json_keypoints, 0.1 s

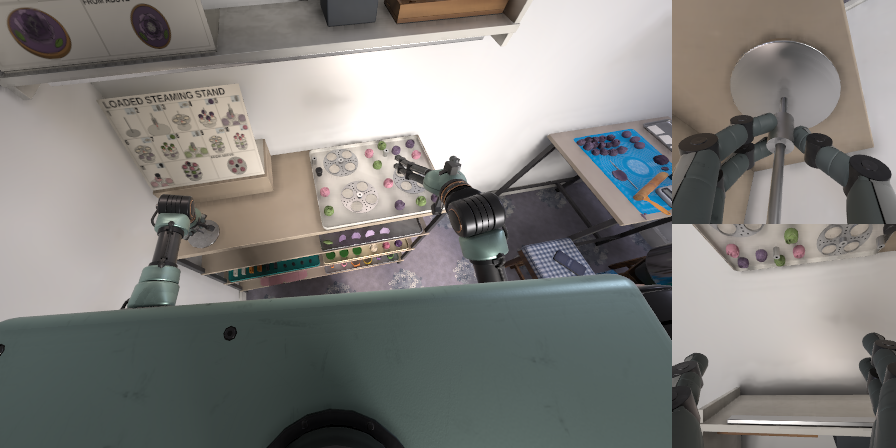R 500 -269 1199, 91 0 -42, 0 100 0, 126, tips 0 -75 146, 12 74 147, -12 74 147. L 494 485 914, 19 34 -92, -91 41 -4, 11, tips 0 14 145, 12 -14 146, -12 -14 146. Base. Camera 114 -4 1658, 43 -3 -90, -7 -100 0
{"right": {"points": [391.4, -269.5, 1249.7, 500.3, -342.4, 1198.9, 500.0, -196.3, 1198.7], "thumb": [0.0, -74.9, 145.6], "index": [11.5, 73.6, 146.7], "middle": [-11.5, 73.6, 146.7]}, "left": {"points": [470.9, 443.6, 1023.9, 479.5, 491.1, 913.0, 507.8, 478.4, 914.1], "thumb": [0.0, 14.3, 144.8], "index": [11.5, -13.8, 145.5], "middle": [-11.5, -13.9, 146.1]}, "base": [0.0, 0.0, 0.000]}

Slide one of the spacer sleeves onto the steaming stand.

{"right": {"points": [391.3, -269.4, 1249.7, 500.1, -342.3, 1199.0, 499.9, -196.2, 1198.9]}, "left": {"points": [470.5, 442.7, 999.7, 484.5, 488.2, 889.1, 502.7, 479.9, 889.8], "thumb": [0.0, 3.3, 139.8], "index": [11.5, -3.8, 141.5], "middle": [-11.5, -3.9, 142.1]}, "base": [-0.1, 0.0, 0.001]}
